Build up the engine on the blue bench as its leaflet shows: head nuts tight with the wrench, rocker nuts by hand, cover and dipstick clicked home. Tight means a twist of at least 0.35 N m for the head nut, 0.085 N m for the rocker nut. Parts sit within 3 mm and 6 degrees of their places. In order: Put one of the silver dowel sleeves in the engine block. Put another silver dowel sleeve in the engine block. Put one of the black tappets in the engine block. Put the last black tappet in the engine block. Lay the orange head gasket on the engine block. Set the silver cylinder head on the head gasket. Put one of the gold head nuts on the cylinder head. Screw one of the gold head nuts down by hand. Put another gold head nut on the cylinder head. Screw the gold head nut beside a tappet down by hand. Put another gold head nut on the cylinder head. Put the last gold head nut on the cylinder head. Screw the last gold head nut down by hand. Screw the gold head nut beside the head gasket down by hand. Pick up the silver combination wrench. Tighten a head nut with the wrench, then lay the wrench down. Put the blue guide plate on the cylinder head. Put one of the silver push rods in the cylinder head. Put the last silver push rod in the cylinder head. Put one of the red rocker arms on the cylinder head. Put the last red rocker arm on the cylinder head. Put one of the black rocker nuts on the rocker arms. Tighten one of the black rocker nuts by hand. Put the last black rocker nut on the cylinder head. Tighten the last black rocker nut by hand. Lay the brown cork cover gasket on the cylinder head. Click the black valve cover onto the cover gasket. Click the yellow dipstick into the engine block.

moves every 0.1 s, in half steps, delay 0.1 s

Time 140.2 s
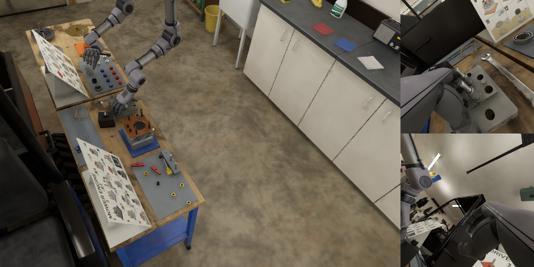C552 R367772574502533406516407468030t515524625i522569625m505570625r487569622l467570609e399734680 L415811534503600508583493555096t515526616i528379615m505384621r483383616l459393600e479733603

Lt500496502i499509506m500502499r500504501
Lt500494503i499510506r500504501
L505506505502500498500t499493503i499509504m500504501r500502501l500501501
Lt499493504i499510505m500504502l501502502
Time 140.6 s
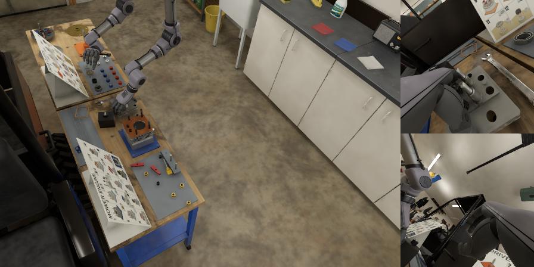C552 R367772574502533406516407468030t515524625i522569625m505570625r487569622l467570609e399734679 L414812534502600508583494555096t515523618i527383618m505386620r483387618l459394600e479733603

Lt500492503r500501501
L505506505t500491503i499509504r500502501
L505506503t500490504i499511505m500504501
L503502503i499513505m500505501r500504501
L502498502t500489505r500503501
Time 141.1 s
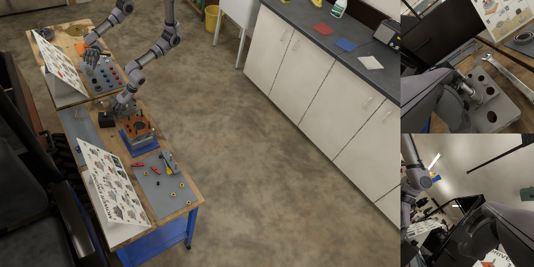C552 R367772574502533406516407468030t515524625i522569625m505570625r487569622l467570609e399734680 L414811534502600508583494555096t515521619i527384619m505388622r483387618l460396602e479733603

L502496502t501486505i499512504r500502501
L502492502t501484506
L502488502t501483506
L502488502t501479505i499514506m500511504r500503501l500501500
